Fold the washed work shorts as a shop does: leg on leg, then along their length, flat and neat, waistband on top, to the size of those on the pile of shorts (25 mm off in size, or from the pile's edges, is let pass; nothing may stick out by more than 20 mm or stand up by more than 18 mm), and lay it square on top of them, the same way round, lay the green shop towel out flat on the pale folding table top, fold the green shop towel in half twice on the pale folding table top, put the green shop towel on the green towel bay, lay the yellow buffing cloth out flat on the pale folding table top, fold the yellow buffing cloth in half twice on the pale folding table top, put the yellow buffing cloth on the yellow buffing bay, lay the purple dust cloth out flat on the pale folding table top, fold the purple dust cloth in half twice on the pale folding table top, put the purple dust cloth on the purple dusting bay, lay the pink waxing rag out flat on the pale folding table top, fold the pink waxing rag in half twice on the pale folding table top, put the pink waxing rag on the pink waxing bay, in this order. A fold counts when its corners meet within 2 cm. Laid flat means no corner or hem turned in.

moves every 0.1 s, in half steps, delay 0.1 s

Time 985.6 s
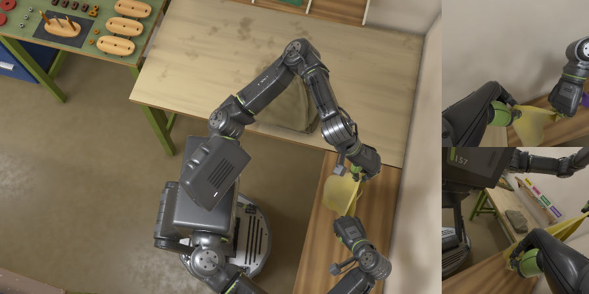C569 R570832303496599513469486594000t512539623i518548624m506545562r490543556l478542551e531814229 L580789334496598479402500519000t514458624i518448626m506455563r490457556l478458551e541762421

hold
Rt504506498i501492497
Rt503498500i499502500m500499504r500499502l501499502 L498496500
R496498500t503487501i498517501m500500507r500498507l501499503 L498496498
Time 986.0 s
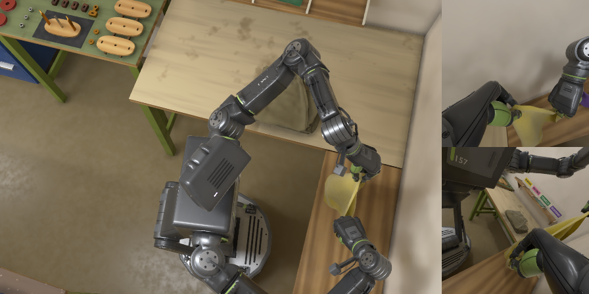C569 R570832303496599513469486594000t512539623i518548625m506545562r490543556l478542551e531814229 L580789334496598479402500519000t514458624i518448626m506455563r490457556l478458551e541762421

Rt503481502i497526502m500499510r500498506l501498507
Rt502482501i498523500m500500508l501498506
Rt501491500i499512499m500499504r500500502l500499504
Rt500497500i500503499m500500502r500500502
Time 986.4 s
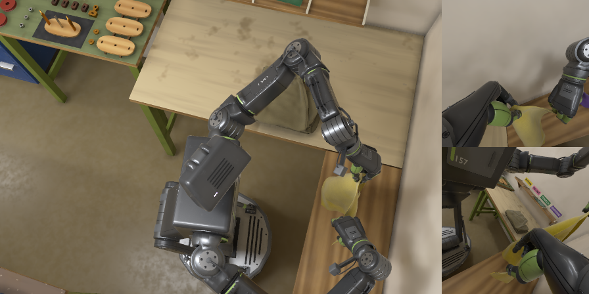C569 R570832303496599513469486594022t515520624i515573626m506544573r490541562l479539558e531814229 L580788333496598479402500519000t514458624i518448626m506455563r490457556l478458551e541762421

Rl500500501
Rr500500502l500500501
R496498500r500500502
R494498500
